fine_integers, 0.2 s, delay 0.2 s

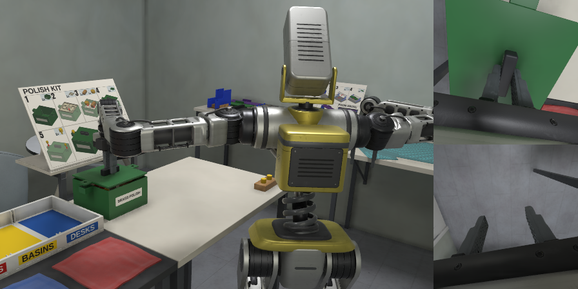R 271 -287 163, 0 0 -100, 42 91 0, 60. L 205 604 133, 0 -1 -100, -59 -81 1, 18. Base. Camera -1132 303 610, 96 -4 -27, -3 -100 4
27134,-28692,16295,6827,30655,48,5959,20451,60360,13266,29826,-9660,-3,1751,0,0,0

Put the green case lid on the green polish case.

27124,-28708,16272,6828,30664,55,5959,20482,60284,13105,29971,-9560,96,0,0,1,4
